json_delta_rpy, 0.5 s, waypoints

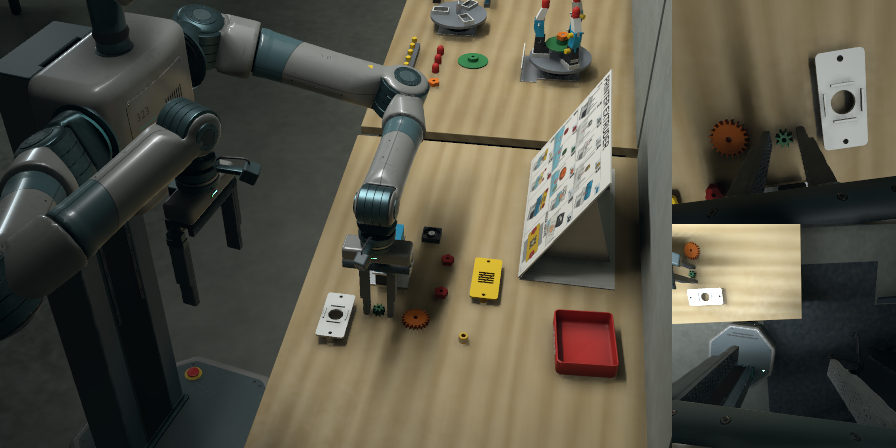R 396 -301 363, 0 0 -100, 0 -100 0, 128. L 531 41 13, 0 0 -100, -98 -18 0, 36. Base. Camera 1051 -1222 1333, -34 70 -63, 92 40 -5

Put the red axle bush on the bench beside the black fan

{"right": {"position": {"x": 0.1, "y": 0.3, "z": 0.2}}, "left": {"position": {"x": -0.2, "y": -0.3, "z": 12.6}, "grip": 0.32}, "base": {"forward": 0.1, "left": -0.1, "turn_left": 0.0}}
